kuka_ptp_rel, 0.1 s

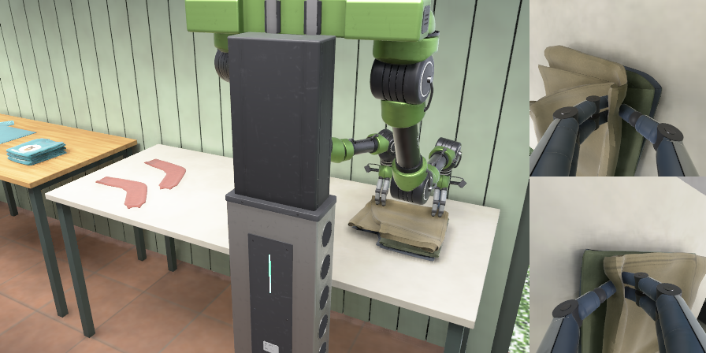R joints 8 20 77 8 -81 161, 566 -285 63, -38 -5 -92, -90 -20 38, 3, tips 0 -9 143, 12 11 145, -12 12 145. L joints -31 36 52 -11 -73 -145, 567 -85 64, -38 0 -93, 93 4 -38, 4, tips 0 8 142, 12 -13 145, -12 -13 146. Torso joints 691. Base. Camera -1045 -468 856, 81 44 -39, 48 -88 -2

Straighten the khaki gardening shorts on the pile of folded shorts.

R: PTP_REL {A1 -0.06, A2 0.69, A3 -1.40, A4 0.06, A5 0.57, A6 -0.25}
R: GRIP(0.0)
L: PTP_REL {A1 0.16, A2 0.80, A3 -1.68, A4 -0.02, A5 0.90, A6 0.01}
L: GRIP(0.0)
